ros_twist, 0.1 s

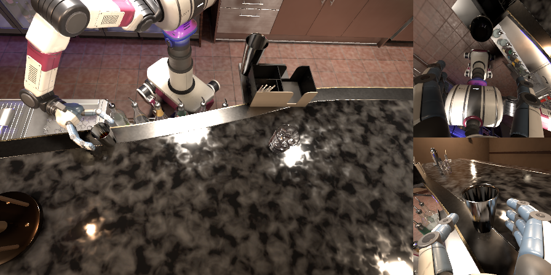R 310 -649 52, 93 25 -25, 26 -97 0, 91, tips 0 -55 145, 23 53 147, 0 53 147, -23 53 147. L 389 -21 366, 0 0 -100, 0 -100 0, 126, tips 0 76 145, 23 -74 147, 0 -74 147, -23 -74 147. Camera 760 -663 744, -23 34 -91, 74 67 7

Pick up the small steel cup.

right_twist: {linear: {x: 0.047, y: 0.010, z: -0.017}, angular: {x: 0.00, y: 0.00, z: 0.00}}
right_gripper: {position: 0.085}
right_thumb: {thumb_x: 0.000, thumb_y: 0.000, thumb_z: 0.000}
right_index: {index_x: 0.000, index_y: -0.011, index_z: 0.000}
right_middle: {middle_x: 0.000, middle_y: -0.011, middle_z: 0.000}
right_ring: {ring_x: 0.000, ring_y: -0.011, ring_z: 0.000}
left_twist: {linear: {x: 0.000, y: 0.000, z: 0.000}, angular: {x: 0.00, y: 0.00, z: 0.00}}
left_gripper: {position: 0.126}
left_thumb: {thumb_x: 0.000, thumb_y: 0.000, thumb_z: 0.000}
left_index: {index_x: 0.000, index_y: 0.000, index_z: 0.000}
left_middle: {middle_x: 0.000, middle_y: 0.000, middle_z: 0.000}
left_ring: {ring_x: 0.000, ring_y: 0.000, ring_z: 0.000}
